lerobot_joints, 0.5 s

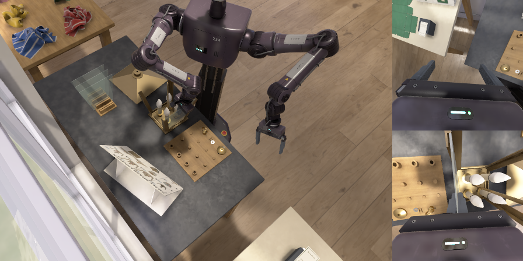R joints 98 2 -128 115 -66 -8 49, 312 -72 191, 7 -23 -97, -50 -85 16, 3. L joints -3 120 -6 126 -54 -7 110, 450 425 397, 41 22 -88, -27 -90 -35, 110. Torso joints 945. Base. Camera 1204 238 1725, -47 -10 -88, -33 94 7
{"right_j1.pos": 97.6, "right_j2.pos": 2.2, "right_j3.pos": -128.1, "right_j4.pos": 114.9, "right_j5.pos": -66.0, "right_j6.pos": -7.7, "right_j7.pos": 48.8, "right_grip.pos": 3, "left_j1.pos": -2.7, "left_j2.pos": 119.6, "left_j3.pos": -5.9, "left_j4.pos": 125.9, "left_j5.pos": -54.4, "left_j6.pos": -7.5, "left_j7.pos": 110.3, "left_grip.pos": 100, "t1.pos": 944.6, "forward.pos": 0.0, "left.pos": 0.0, "turn_left.pos": 0.0}

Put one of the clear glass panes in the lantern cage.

{"right_j1.pos": 96.0, "right_j2.pos": 1.6, "right_j3.pos": -129.3, "right_j4.pos": 113.5, "right_j5.pos": -65.2, "right_j6.pos": -8.9, "right_j7.pos": 48.1, "right_grip.pos": 0, "left_j1.pos": -2.6, "left_j2.pos": 119.6, "left_j3.pos": -5.9, "left_j4.pos": 125.9, "left_j5.pos": -54.4, "left_j6.pos": -7.5, "left_j7.pos": 110.3, "left_grip.pos": 100, "t1.pos": 944.7, "forward.pos": 0.1, "left.pos": 0.1, "turn_left.pos": 0.0}
